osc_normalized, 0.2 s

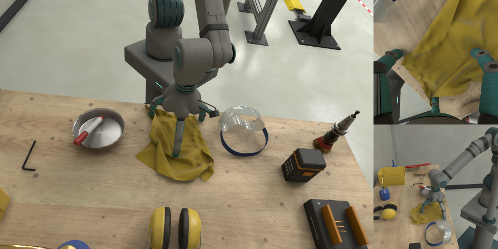R 272 356 17, 0 -1 -100, 97 -26 0, 181, tips 0 -98 179, 88 51 178, -88 50 178. Camera 666 662 654, -52 -36 -78, -70 70 15

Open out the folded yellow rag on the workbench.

[-0.015, -0.009, -0.001, 0.000, 0.000, 0.000, -1.00, 0.000, -0.019, -0.004, 0.013, 0.001, 0.000, -0.015, 0.007, -0.002]
